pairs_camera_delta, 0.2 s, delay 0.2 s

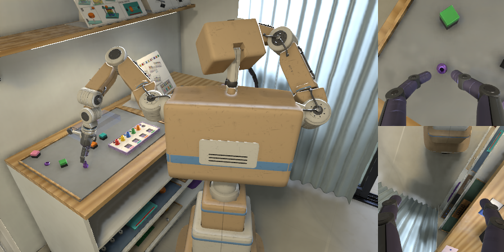R 254 -200 1275, 2 84 53, -99 -6 13, 126, tips 0 -74 146, 0 74 147. L -474 141 1192, -31 81 50, -4 -53 84, 32, tips 0 25 146, 0 -24 147. Base. Camera 1600, -2 -84 -54

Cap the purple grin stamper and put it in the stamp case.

R: position x=+0 y=+0 z=+0 | L: position x=-6 y=+30 z=+20 rotation rx=-0.1 ry=+0.1 rz=+0.5 grip=+1 thumb thumb_x=+0 thumb_y=+0 thumb_z=+0 index index_x=+0 index_y=+0 index_z=+0 | base forward=+0 left=+0 turn_left=+0.0
